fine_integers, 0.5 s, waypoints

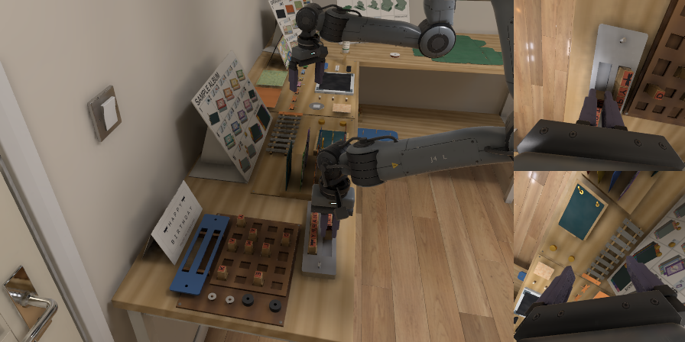R 340 -272 210, 0 0 -100, 71 71 0, 94. L 223 227 46, 0 0 -100, 100 4 0, 15. Base. Camera 238 953 735, 18 -79 -58, -98 -20 -2
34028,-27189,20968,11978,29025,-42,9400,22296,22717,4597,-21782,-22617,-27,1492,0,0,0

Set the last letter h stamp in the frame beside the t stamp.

34045,-27209,20983,11977,29025,-39,9400,22529,22432,4340,-21683,-22712,-29,0,-5,2,0
